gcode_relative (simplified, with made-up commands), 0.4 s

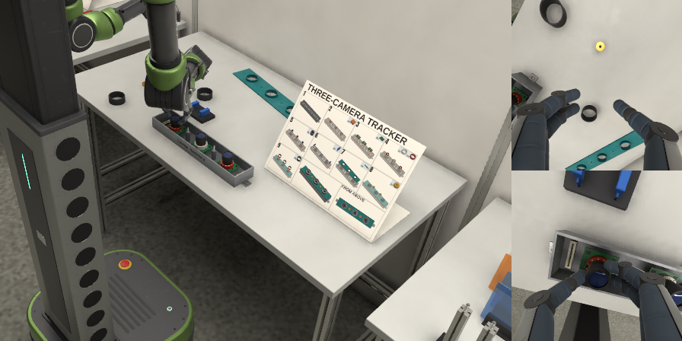R 361 86 61, 0 0 -100, 39 -92 0, 25, tips 0 -22 144, 12 18 145, -12 23 146. L 511 308 173, 0 0 -100, 80 60 0, 47, tips 0 32 145, 12 -32 146, -12 -32 147. Base. Camera -598 -1138 1123, 58 51 -63, 71 -70 8

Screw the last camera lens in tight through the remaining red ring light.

T1 G91 G1 X0.1 Y0.0 Z4.3 A0.0 B0.0 C0.0 S32.9
T1 M100 (thumb) 0.0 -13.5 3.2
T1 M100 (index) 0.0 9.2 1.7
T1 M100 (middle) 0.0 16.0 3.2
T2 G91 G1 X0.0 Y0.0 Z0.0 A0.0 B0.0 C0.0 S47.8
